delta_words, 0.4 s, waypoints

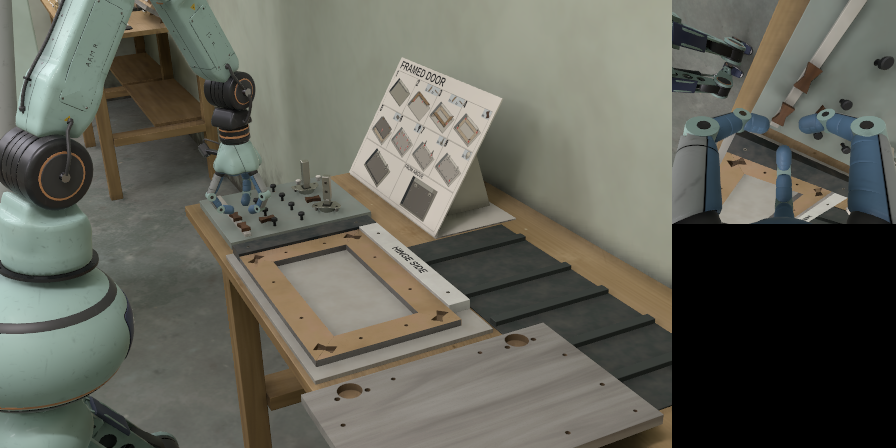R -224 652 1529, 0 100 0, 91 0 41, 36, tips 0 -26 133, 23 13 132, -22 13 133. Base. Camera 699, -2 41 91, 100 5 0

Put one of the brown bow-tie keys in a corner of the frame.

R right 3 down 40 away 2 cw 1 close 1t500500500i500500500m499501500 B500500500
